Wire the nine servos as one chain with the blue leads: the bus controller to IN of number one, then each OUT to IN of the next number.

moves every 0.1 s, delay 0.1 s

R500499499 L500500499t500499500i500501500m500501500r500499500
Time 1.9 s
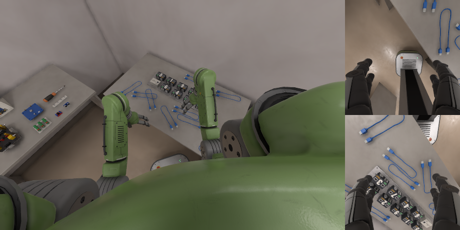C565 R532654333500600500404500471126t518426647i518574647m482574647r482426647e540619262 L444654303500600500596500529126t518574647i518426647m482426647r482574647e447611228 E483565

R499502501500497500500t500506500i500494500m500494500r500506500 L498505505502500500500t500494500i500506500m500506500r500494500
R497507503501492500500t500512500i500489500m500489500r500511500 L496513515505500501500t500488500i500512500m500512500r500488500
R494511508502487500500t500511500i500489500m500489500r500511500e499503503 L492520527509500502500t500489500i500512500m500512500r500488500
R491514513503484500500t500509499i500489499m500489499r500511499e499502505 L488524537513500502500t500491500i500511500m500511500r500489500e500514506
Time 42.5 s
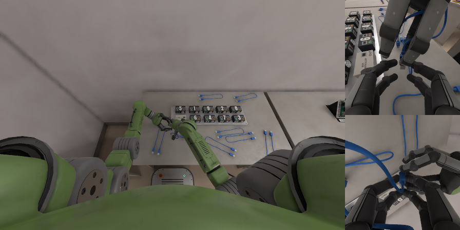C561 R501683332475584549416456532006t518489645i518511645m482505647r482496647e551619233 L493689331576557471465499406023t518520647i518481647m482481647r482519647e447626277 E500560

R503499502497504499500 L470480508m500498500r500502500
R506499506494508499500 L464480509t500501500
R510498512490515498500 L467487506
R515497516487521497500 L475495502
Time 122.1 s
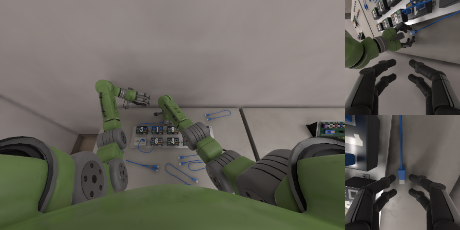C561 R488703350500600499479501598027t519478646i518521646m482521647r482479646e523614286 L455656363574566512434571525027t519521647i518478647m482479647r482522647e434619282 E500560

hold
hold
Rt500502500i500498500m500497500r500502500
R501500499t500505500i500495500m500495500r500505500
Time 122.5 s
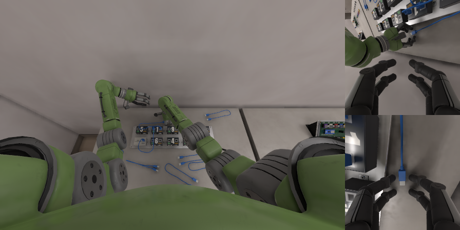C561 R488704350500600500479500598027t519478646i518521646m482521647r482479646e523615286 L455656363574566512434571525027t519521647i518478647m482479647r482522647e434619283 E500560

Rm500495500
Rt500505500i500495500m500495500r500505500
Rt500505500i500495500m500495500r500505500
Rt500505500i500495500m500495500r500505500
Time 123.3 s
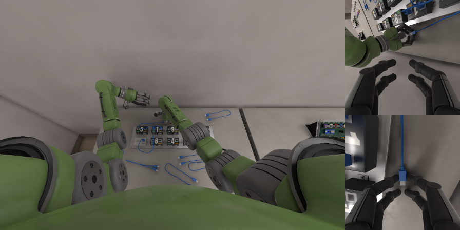C561 R488704350500600500479500598013t519486647i518515647m482511647r482490647e523615286 L455656363574566512434571525027t519521647i518478647m482479647r482522647e434619283 E500560

Rm500495500r500505500
Rt500506498i500492497m500493497r500507497
Rt500518492i500475489m500477487r500523487
Rt500529484i500462476m500464473r500536473
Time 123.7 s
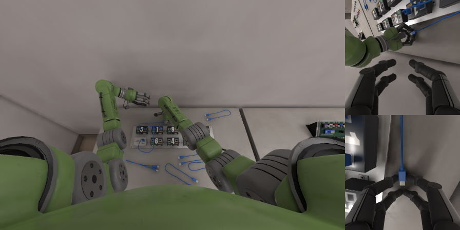C561 R488705350500600500479500598011t519486646i518514646m482506646r482494646e523615286 L455656363574566512434571525027t519521647i518478647m482479647r482522647e434619282 E500560

Rt500531481i500459471m500461469r500539469
Ri500459472m500462470r500538470
Rt500529482m500462471
hold
hold
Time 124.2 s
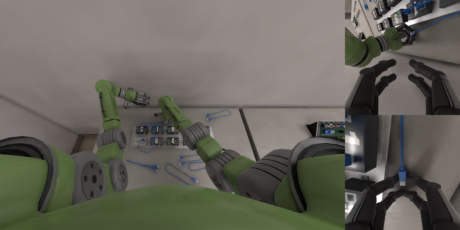C561 R488705350500600500479500598008t519489646i518513645m482505645r482496645e523615286 L455656363574566512434571525027t519521647i518478647m482479647r482522647e434619282 E500560

R501488499501501501500e504505495 Le500499502
R502477499502502502500e508505489
R504474498505504506500e514506481 Le500502502
R507475497508507510500e521510473
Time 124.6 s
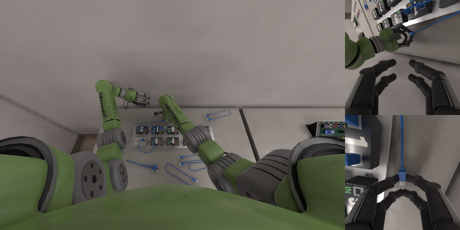C561 R488699350497600502481497598008t519489645i518513645m482505645r482496645e525617283 L455656363575566512434571525027t519521647i518478647m482479647r482522647e434619282 E500560

R514472496510511516500
R520467497512513520500 L504499498501500500500
R523468498513514521500 L519500497505500498500
R523469499512513522500 L535501496509500497500
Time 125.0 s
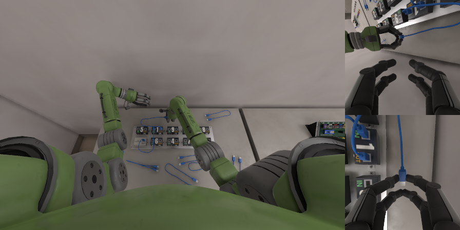C561 R494686350475595521501479598008t519489645i518513645m482505645r482496645e536622267 L456656363575565513434571526027t519521647i518478647m482479647r482522647e434620282 E500560

R522472499510512521500 L547503494511500496500
R520475500509510519500 L555504494513500495500
R517480501507508516500 L557504494514500494500
R513485500505506513500 L555504494514500494500
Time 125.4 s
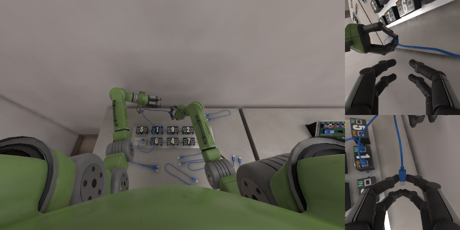C561 R502675350455580539524468592008t519489645i518513645m482505645r482496645e545625251 L477658361579557523439569538027t519521647i518478647m482479647r482522647e441627273 E500560

R507491500503504508500 L542503495511499496500
L526502496508499497500
L513500497
hold
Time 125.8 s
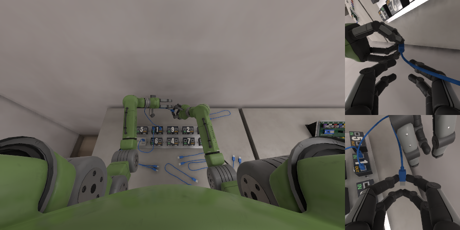C561 R504671351449574544532468589008t519489645i518513645m482505645r482496645e546626246 L493659360581549531442566548027t519521647i518478647m482479647r482522647e446632264 E500560

hold
hold
hold
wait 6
L504505496
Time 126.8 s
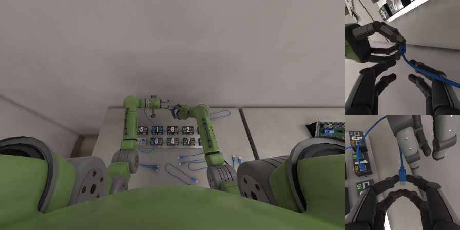C561 R504671351449574544531468589008t519489645i518513645m482505645r482496645e546626246 L493659360582549531442566548027t519521647i518478647m482479647r482522647e447633263 E500560

L507510493499499501500
L507511491
L507510491
L506509492
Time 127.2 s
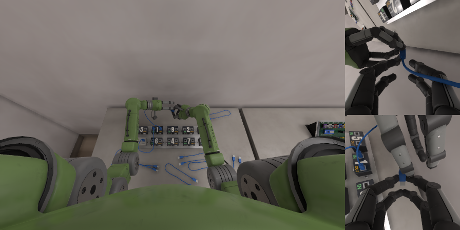C561 R504671351449574544531468589008t519489645i518513645m482505645r482496645e546626246 L495662358581550531441566547027t519521647i518478647m482479647r482522647e447633261 E500560

L504507494
hold
hold
L500500499
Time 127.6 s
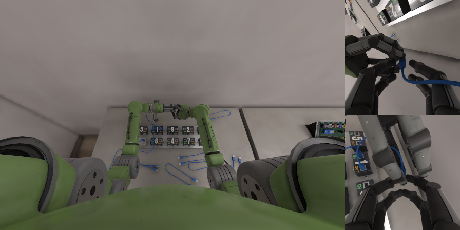C561 R504671351449574544531468589008t519489645i518513645m482505645r482496645e546626246 L497665356581550531441566547027t519521647i518478647m482479647r482522647e448634259 E500560

Lt500494500i500506500m500505500r500495500
hold
Lt500494500i500506500m500505500r500495500
Lt500494500i500506500m500505500r500495500
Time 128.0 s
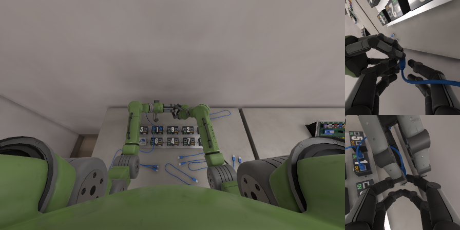C561 R504671351449574544531468589008t519489645i518513645m482505645r482496645e546626246 L497666355581550531441566546019t519517647i518482647m482482647r482518647e448634259 E500560

Lt500494500i500506500m500505500r500495500
Lt500494500i500506500m500505500r500495500
Lt500499499i500501499m500505500r500495500
Lt500500499m500505500r500495500
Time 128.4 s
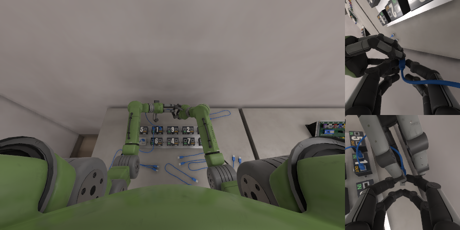C561 R504671351449574544531468589008t519489645i518513645m482505645r482496645e546626246 L497666355581550531441566546010t519512648i518486648m482487647r482513647e448634259 E500560

Lm500505500r500495500
Lm500505500r500495500
Lm500505500r500495500
Lm500506500r500495500
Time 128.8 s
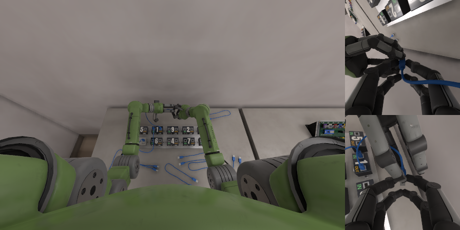C561 R504671351449574544531468589008t519489645i518513645m482505645r482496645e546626246 L497666355581550531441566546012t519513647i518485647m482493647r482507647e448634259 E500560

Lm500506500r500494500
Lt500494497i500509496m500510495r500490495
Lt500481491i500527487m500527483r500473483
Lt500471483i500540474m500540469r500460469
Lt500469481i500543470m500543465r500457465
hold
Lr500458466
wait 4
Rt500528483i500459471
L499499498
hold
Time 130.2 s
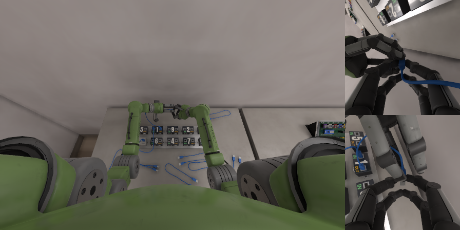C561 R504671351449574544531468589008t519488646i518512645m482505645r482496645e546626246 L497666355581550531441566546006t519510646i518488646m482496647r482505647e448634259 E500560

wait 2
Rt500522489i500467481m500470480r500530480
Rt500508497i500488495m500489495r500511495
Rt500499500i500500501m500501500r500499500
Rt500499500i500501500
Rt500499500i500502500m500501500r500499500
Rt500499499i500502499m500501499r500499499
Rt500496500i500505500m500506500r500494500
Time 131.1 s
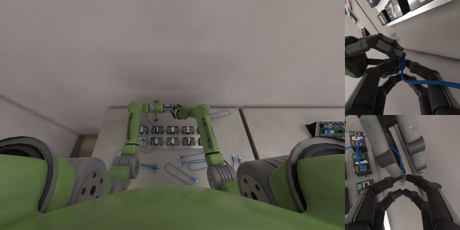C561 R504671351449574544531468589013t519485646i518515646m482508646r482493646e546626246 L497666355581550531441566547006t519510646i518488646m482496647r482505647e448634258 E500560

Rt500494500m500509501r500490501 L500499499
Rt500496500m500509501
Rt500499501i500500501m500506501r500493501
R502499498t500499500i500502500m500506500r500494500
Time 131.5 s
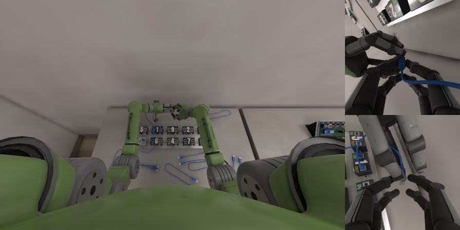C561 R504671351449574544531468589023t519480646i518519646m482516646r482484646e546626246 L497665355581550531441566546006t519510646i518488646m482496647r482505647e448634259 E500560

R510496494i500502500m500505500r500495500
R520493491500500499500t500498500 L501499499500501500500
R533496491498502495500 L504500496502503503500
R545500493497504489500 L507501493504505507500
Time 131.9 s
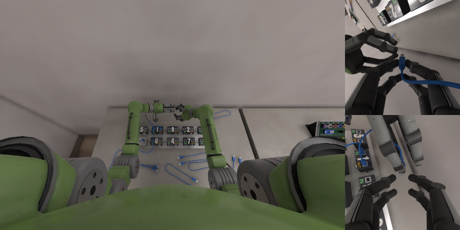C561 R510670348450575544531468589026t519479646i518521646m482521646r482479646e547626244 L497666355581550530442566547006t519510646i518488646m482496647r482505647e448634259 E500560

R550501495496505487500 L511502490506507510500
R550499498496505487500 L514503489508509512500
R550499499496506486500 L514504488508511513500
R548499500496506486500 L514503488507512513500
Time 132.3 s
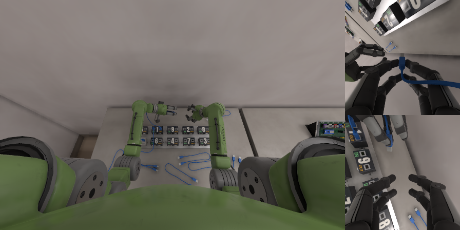C561 R532670347468584543532467589026t519478647i518521646m482521646r482479646e547624243 L502667351576560527439551560006t519510646i518488646m482496647r482505647e449634258 E500560

R541500500497505488500 L517504486508514514500
R531499500498504490500 L519506483509517515500
R517499499 L520507482509519516500
R505499499 L520506482508520516500
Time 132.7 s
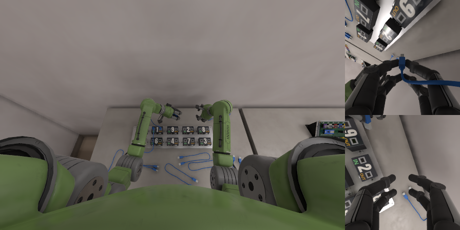C561 R548670347484590541532466588026t519478647i518521646m482521646r482479646e547623245 L509670344567572519446530579006t519510646i518488646m482496647r482505647e451634258 E500560

L520507482507520515500
L520508481506521515500
L520509481505522514500
L519510482505523513500
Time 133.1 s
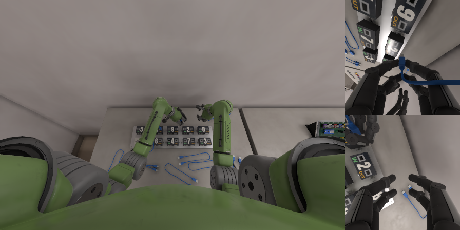C561 R549670347485590541532466588026t519478647i518521646m482521646r482479646e547623245 L518674337553585508469510595006t519510646i518488646m482496647r482505647e455633260 E500560

L517513483504523513500
L515514484502522512500
L509516489501514507500
L503516495501506502500
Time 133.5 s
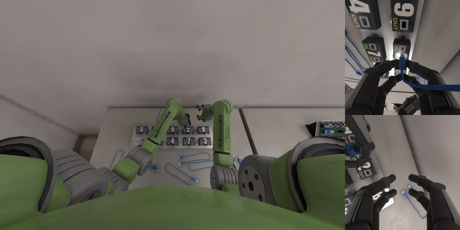C561 R549670347485590541532466588026t519478647i518521646m482521646r482479646e547623245 L524680330538593498500502600006t519510646i518488646m482496647r482505647e461631264 E500560

L500512498
R499499499 L500505499500500500500
L499502499
hold
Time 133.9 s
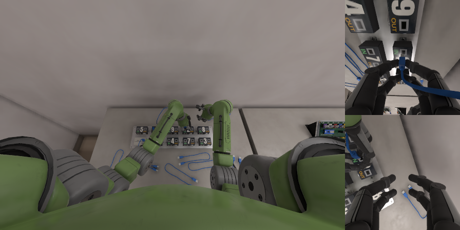C561 R549670347485590541532465588026t519478647i518521646m482521646r482479646e547623245 L525685329537593497503502600006t519510646i518488646m482496647r482505647e462632265 E500560

hold
hold
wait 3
R499499499
L500500499
